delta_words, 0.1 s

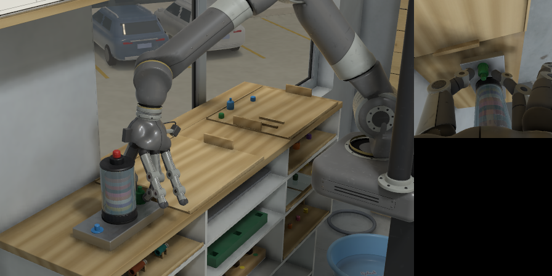R -153 749 1439, -12 98 -16, 67 -4 -74, 36, tips 0 -31 176, 30 122 160, 0 29 178, -30 124 157. Base. Camera 812, 0 39 92, 100 -1 0

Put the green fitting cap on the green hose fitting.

R right 2 up 11 away 3 open 1t500499500i500503497m500501500
